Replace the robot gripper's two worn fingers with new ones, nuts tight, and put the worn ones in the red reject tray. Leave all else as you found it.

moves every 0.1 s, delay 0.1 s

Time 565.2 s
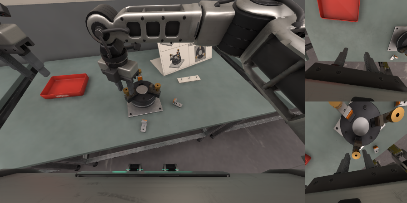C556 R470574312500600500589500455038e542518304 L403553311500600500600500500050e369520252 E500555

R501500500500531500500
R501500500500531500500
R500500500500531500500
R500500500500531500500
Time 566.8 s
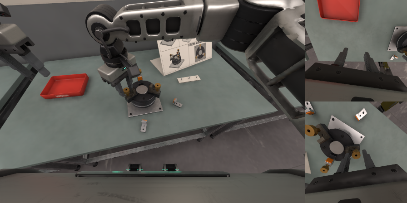C556 R470574312500600501444500417038e542514304 L403553311500600500600500500050e369520252 E500555

hold
hold
hold
hold
R500500500500500500496
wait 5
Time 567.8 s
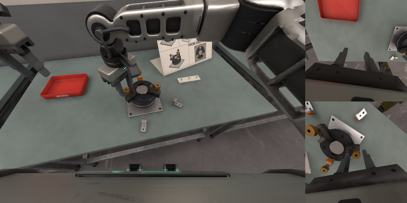C556 R470574312500600501444501417034e542514304 L403553311500600500600500500050e369520252 E500555

R500500500500500500496
hold
R500500500500500500496
hold
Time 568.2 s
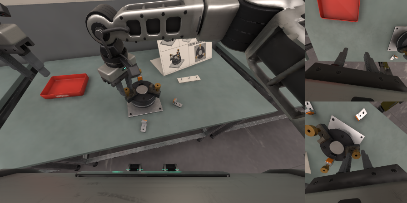C556 R470574312500600501444501417026e542514304 L403553311500600500600500500050e369520252 E500555

R500500500500500500496
hold
R500500500500500500496
hold
R500500500500500500496
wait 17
R500500500500494500500
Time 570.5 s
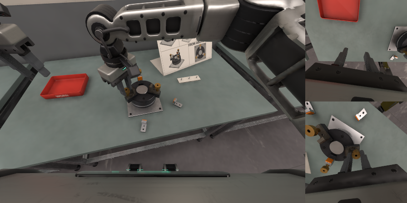C556 R470574312500600501444500417024e542514304 L403553311500600500600500500050e369520252 E500555

R500500500500479500500
R500500500500466500500
R500500500500460500500
R500500500500460500500
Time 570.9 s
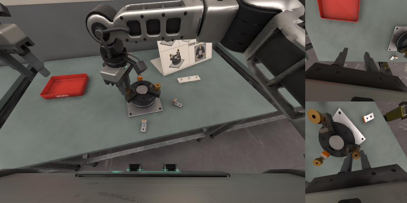C556 R470574312500600500476500403024e542515304 L403553311500600500600500500050e369520252 E500555

R500500500500460500500
R500500500500460500500
R500500500500460500500
R500500500500460500500
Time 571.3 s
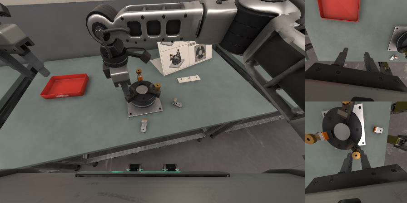C556 R470574312499600500535500406024e542516304 L403553311500600500600500500050e369520252 E500555

R500500500500459500500
R500500500500459500500
R500500500500460500500
R500500500500460500500
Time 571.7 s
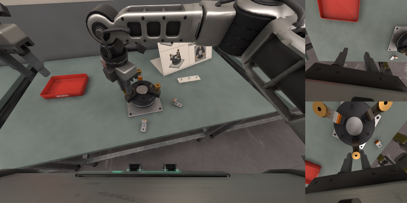C556 R470574312499600500582500443024e542518304 L403553311500600500600500500050e369520252 E500555

R500500500500460500500
R500500500500460500500
R500500500500460500500
R500500500500460500500
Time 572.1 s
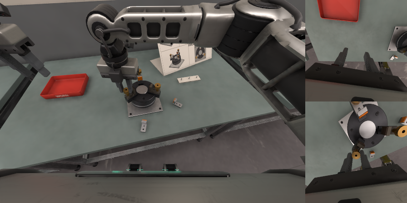C556 R471574312500600500600500498024e542519304 L403553311500600500600500500050e369520252 E500555

R500500500500460500500
R500500500500460500500
R500500500500459500500
R500500500500459500500
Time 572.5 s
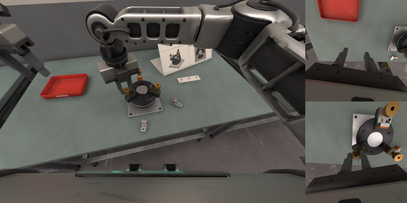C556 R470574312500600499584500555024e542519304 L403553311500600500600500500050e369520252 E500555

R500500500500466500500
R500500500500482500500
hold
R500500500500499500500
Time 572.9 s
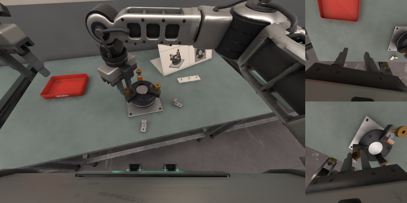C556 R470574312500600499556500583024e542520304 L403553311500600500600500500050e369520252 E500555

hold
hold
hold
hold
hold
R500499500
hold
R500498500
R500500500
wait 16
R500500500500500500514
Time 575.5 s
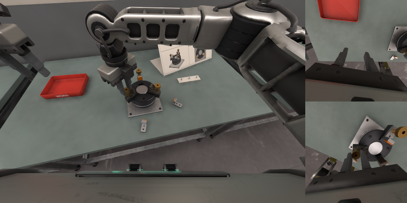C556 R470574312500600499556500583024e542520304 L403553311500600500600500500050e369520252 E500555

hold
hold
hold
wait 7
R500500500500507500500
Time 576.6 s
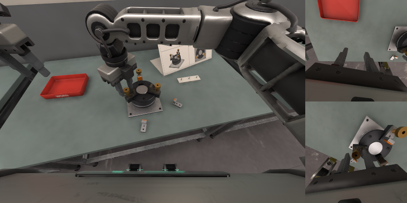C556 R470574312500600499556500583038e542520304 L403553311500600500600500500050e369520252 E500555

R500500500500519500500
R500500500500528500500
R500500500500531500500
R500500500500531500500
